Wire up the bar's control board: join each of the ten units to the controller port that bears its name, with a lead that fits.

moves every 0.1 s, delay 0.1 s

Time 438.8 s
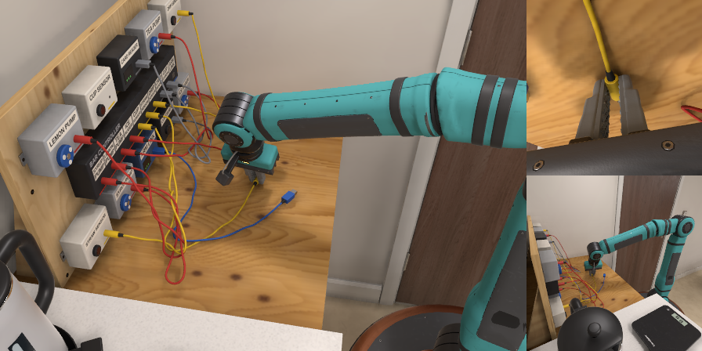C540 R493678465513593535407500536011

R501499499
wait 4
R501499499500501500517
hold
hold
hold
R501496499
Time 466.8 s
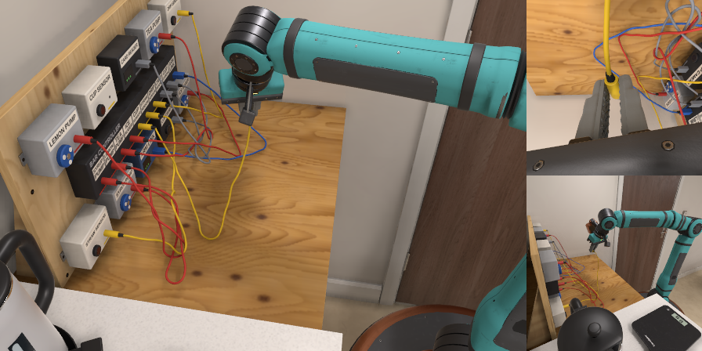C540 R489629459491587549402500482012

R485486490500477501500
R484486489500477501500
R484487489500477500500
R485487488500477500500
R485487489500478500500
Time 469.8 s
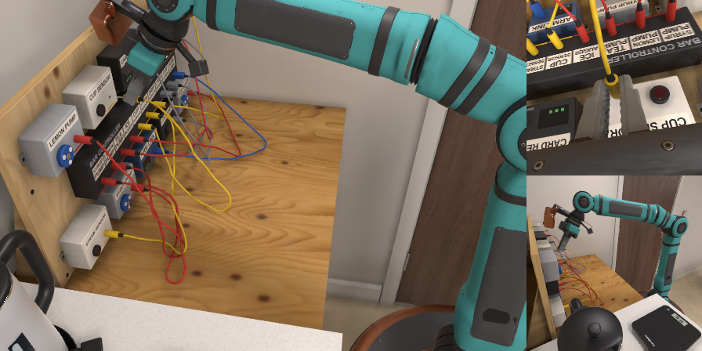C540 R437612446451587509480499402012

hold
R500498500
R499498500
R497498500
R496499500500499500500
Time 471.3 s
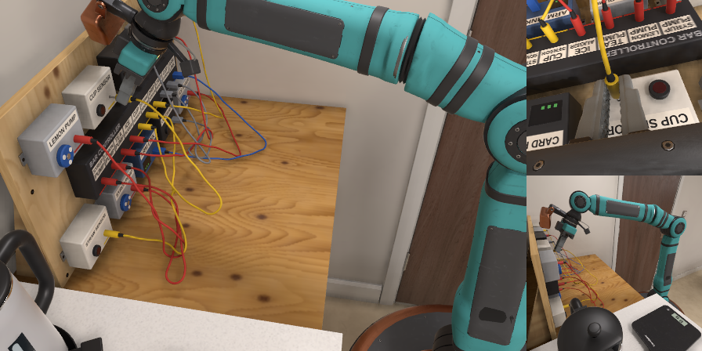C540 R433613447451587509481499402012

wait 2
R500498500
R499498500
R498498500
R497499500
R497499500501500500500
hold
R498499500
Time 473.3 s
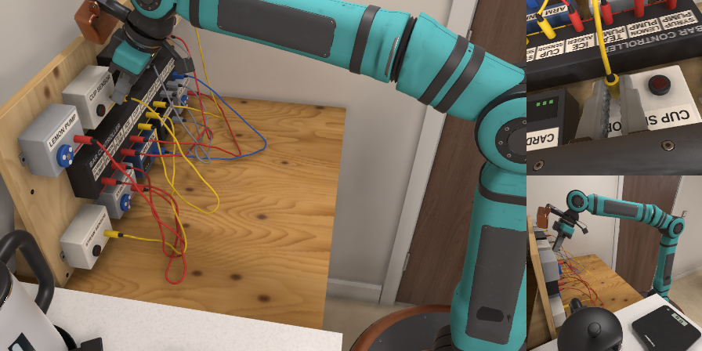C540 R431612447452587509481500402012

R493499501
R493499501
hold
R495499501
R494499501
hold
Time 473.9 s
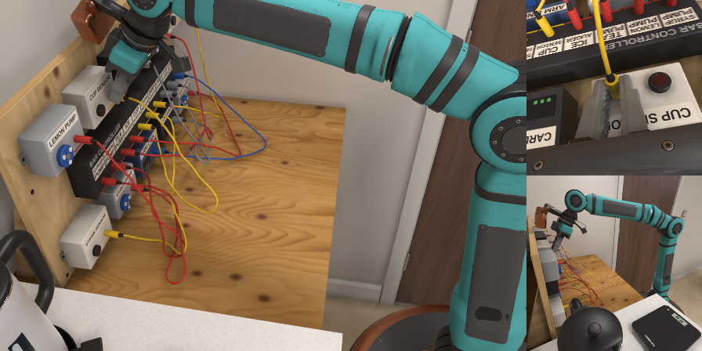C540 R430612447453588509481500402012

hold
R495499501
R496499501
R498499500
R499499500
R500499500
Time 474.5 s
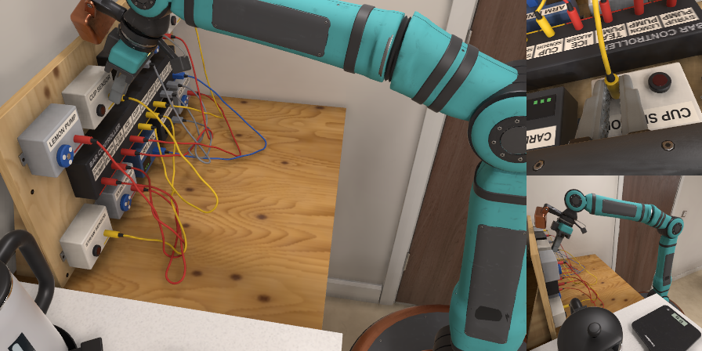C540 R430612447453588509481500402012

R501499499
R502499499
R503499499
hold
hold
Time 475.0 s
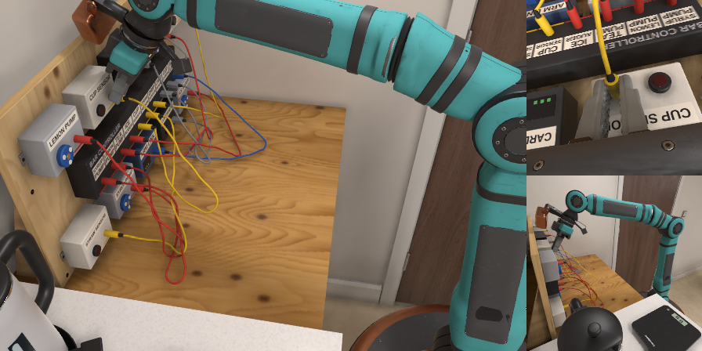C540 R430613447451587509481500402012

R503499499500500500514
R503499499500500500510
hold
hold
R501498499
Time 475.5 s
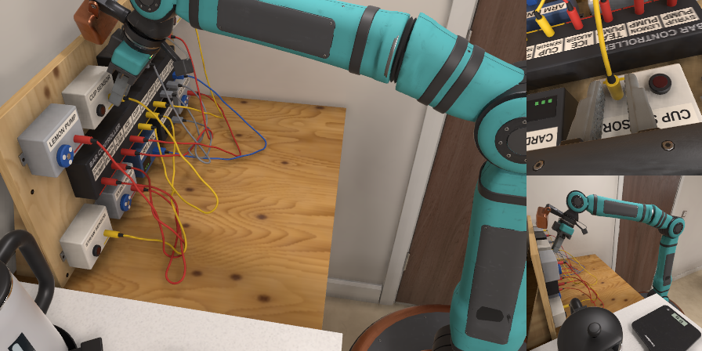C540 R430613447451587509481500402022

R505495499
R510490498
R518484497
R525479496
R535478498
R543479501500500500540
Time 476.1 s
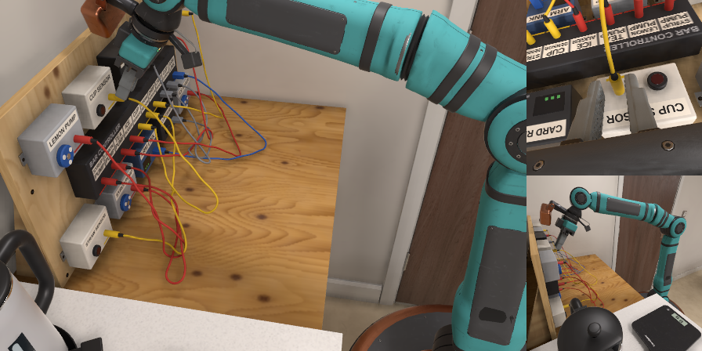C540 R435608447451587509481500402022

R550483506500500500540
R553486509500500500540
R554489512500500500540
R554490512500500500536
R554490513
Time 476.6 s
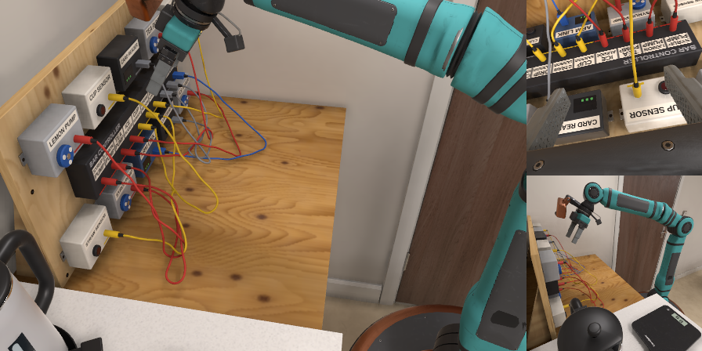C540 R453603450451587509481499402105

R554490513501500500500
R554490513
R554490513
R553491513
R552491513500500501500
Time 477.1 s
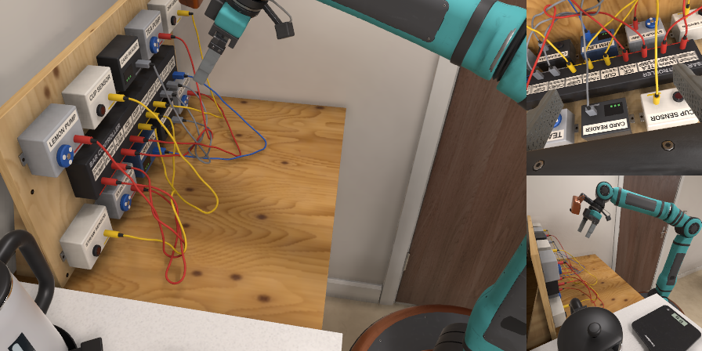C540 R474600455450586509481500402110

R550492513
R548492512
R542492511
R536493509
R529494507
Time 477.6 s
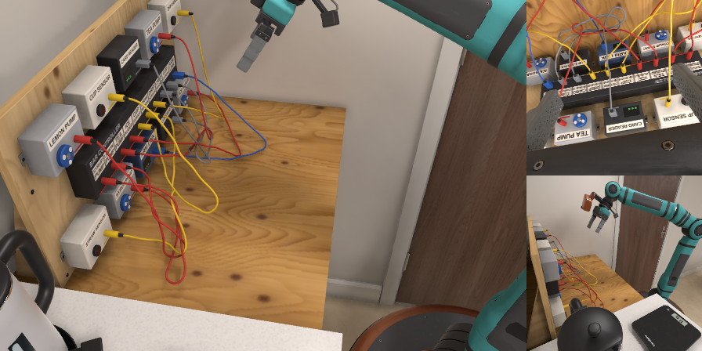C540 R491597460449586509482499402110

R522496505
R515497503
hold
hold
hold
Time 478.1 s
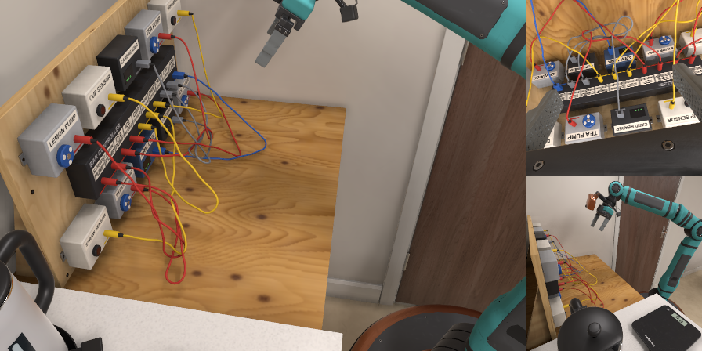C540 R498596462450586509481500402110

hold
hold
hold
hold
hold
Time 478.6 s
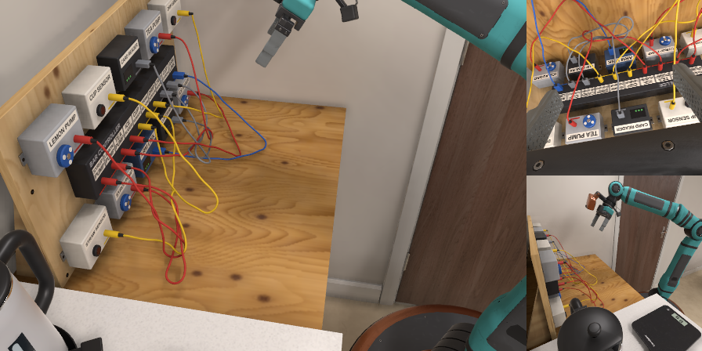C540 R498596462450586509481500402110

hold
hold
hold
hold
hold
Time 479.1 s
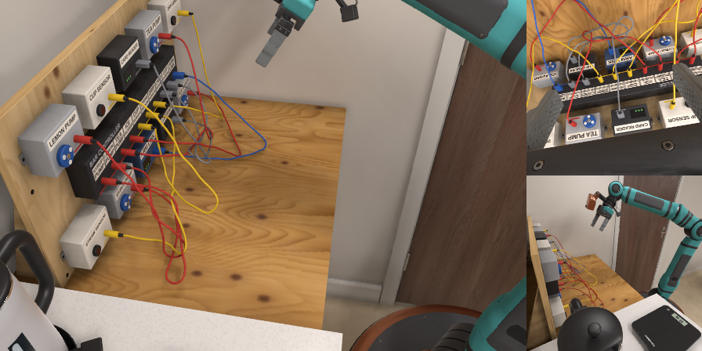C540 R498596462450586509481500402110

done
